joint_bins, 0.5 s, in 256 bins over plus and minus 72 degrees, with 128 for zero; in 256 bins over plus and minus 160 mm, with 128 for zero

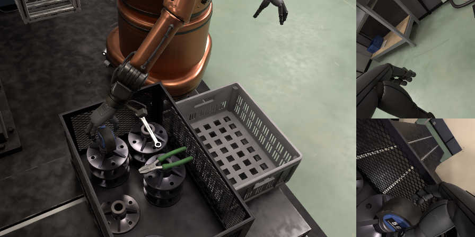R joints 57 98 -57 61 56 6 44, 32 -663 434, 0 1 -100, -69 -72 -1, 56, tips 12 5 105, 20 73 105, 5 73 105, -9 34 55. L joints -39 88 -13 103 43 -38 -7, 424 -62 562, 0 0 -100, -100 0 0, 81, tips 13 10 103, 18 -89 104, 3 -89 105, -11 -90 102. Torso joints 5. Camera 379 -1240 1311, -13 62 -77, 96 29 7

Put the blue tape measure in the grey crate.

128 129 128 128 128 128 129 176 128 128 128 128 128 128 128 128 128 128 128 128 128 128 128 128 128 128 128 255 128 128 128 128 128 128 128 128 128 128 128 128 128
